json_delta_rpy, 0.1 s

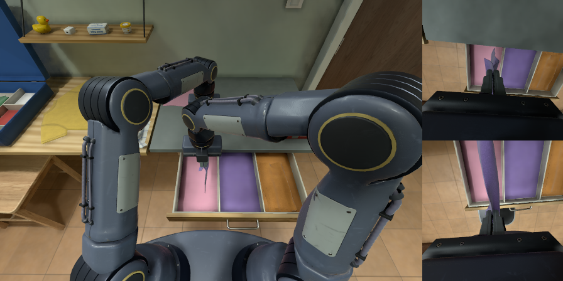R 364 25 1009, -1 -1 -100, 0 -100 1, 2. L 558 25 1007, 0 0 -100, 0 -100 0, 2. Base. Head 0 52. Camera 48 1 1536, 61 0 -79, 0 -100 0

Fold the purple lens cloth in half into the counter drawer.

{"right": {"position": {"x": 0.1, "y": 0.6, "z": 0.0}, "grip": 0.00}, "left": {"position": {"x": 0.1, "y": 0.6, "z": -0.1}, "grip": 0.00}, "base": {"forward": -5.5, "left": -23.8, "turn_left": 0.0}}
